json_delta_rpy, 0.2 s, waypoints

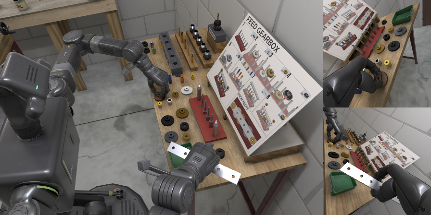R 508 -106 138, 25 28 -93, 62 69 37, 26, tips 15 25 124, 25 66 126, 7 67 124, -10 43 56, -22 42 51. L 427 312 26, 0 0 -100, -82 57 0, 11, tips 16 -30 124, 24 -55 125, 6 -57 125, -10 -42 56, -22 -41 51. Base. Camera 404 -448 782, 2 67 -74, 98 -14 -10

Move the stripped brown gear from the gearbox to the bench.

{"right": {"position": {"x": 0.0, "y": 0.0, "z": 0.4}, "rotation": {"roll": 0.1, "pitch": 0.0, "yaw": 0.0}, "grip": 0.12, "thumb": {"thumb_x": 1.9, "thumb_y": 24.5, "thumb_z": -7.5}, "index": {"index_x": -2.4, "index_y": -12.0, "index_z": -3.8}, "middle": {"middle_x": -0.7, "middle_y": -11.7, "middle_z": -4.7}, "ring": {"ring_x": -0.1, "ring_y": 0.3, "ring_z": -0.1}, "little": {"little_x": 0.4, "little_y": 0.0, "little_z": -0.1}}, "left": {"position": {"x": -0.1, "y": -0.2, "z": -2.3}, "rotation": {"roll": 0.1, "pitch": 0.0, "yaw": 0.0}, "grip": 0.00, "thumb": {"thumb_x": -0.5, "thumb_y": -12.9, "thumb_z": -3.9}, "index": {"index_x": -0.8, "index_y": 4.2, "index_z": -2.0}, "middle": {"middle_x": -0.6, "middle_y": 8.7, "middle_z": -4.4}, "ring": {"ring_x": -0.1, "ring_y": -0.2, "ring_z": -0.3}, "little": {"little_x": 0.5, "little_y": 0.2, "little_z": 0.3}}, "base": {"forward": -0.1, "left": 0.0, "turn_left": 0.0}}
